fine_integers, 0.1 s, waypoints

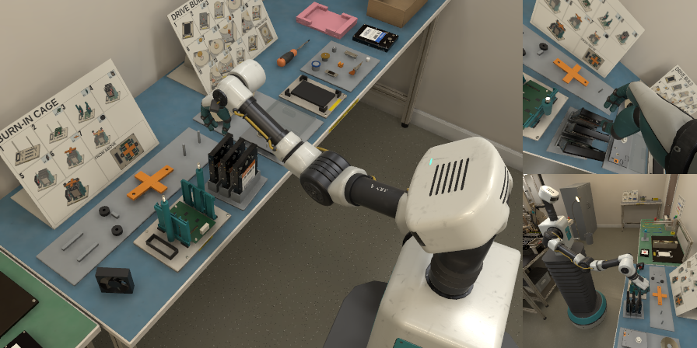R 638 -446 1084, -8 1 -100, 98 -20 -8, 24, tips 15 27 124, 24 66 125, 6 66 125, -10 40 66, -21 39 59. Base. Camera 47 525 2154, 29 -60 -74, -90 -44 1
63802,-44620,108401,-23833,-19535,823,2378,1451,2741,12382,2373,6621,12502,632,6617,12485,-988,4016,6614,-2135,3885,5930,0,0,0

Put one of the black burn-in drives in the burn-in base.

64151,-45340,105201,-22515,-20973,934,2375,1459,2722,12385,2371,6627,12501,630,6622,12482,-992,4093,6624,-2111,3888,5934,1,8,2
